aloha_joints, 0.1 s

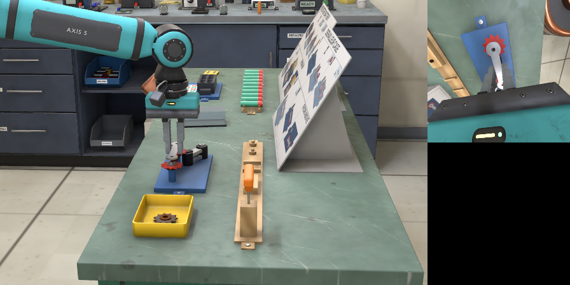R joints -17 -2 105 0 76 -72, 608 169 74, 0 0 -100, -100 1 0, 15. Camera 786 -1182 556, -6 94 -33, 100 6 -1
[-0.302, -0.031, 1.841, -0.005, 1.328, -1.254, 0.13]

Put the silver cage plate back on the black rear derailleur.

[-0.302, -0.031, 1.844, -0.005, 1.324, -1.254, 0.00]
